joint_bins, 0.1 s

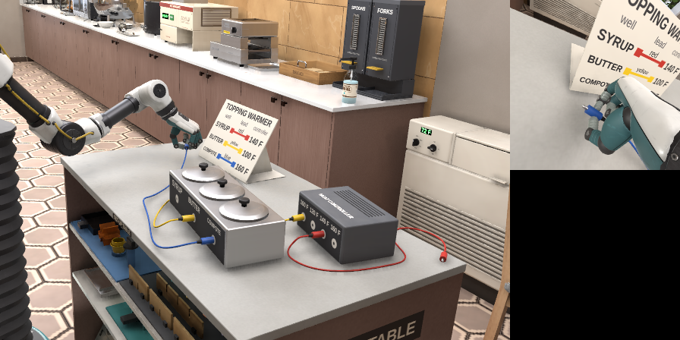R joints 38 5 75 -18 -81 43, 617 -331 36, 4 5 -100, 70 -71 -1, 3, tips 18 33 106, 18 58 108, 6 45 64, -10 42 57, -22 41 52. Torso joints 336. Base. Camera -698 -1554 600, 77 55 -33, 60 -80 5

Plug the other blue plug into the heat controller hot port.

128 128 126 128 129 128 0 128 128 128 128 128 128 128 128 128 128 128 128 128 128 128 135 128 128 128
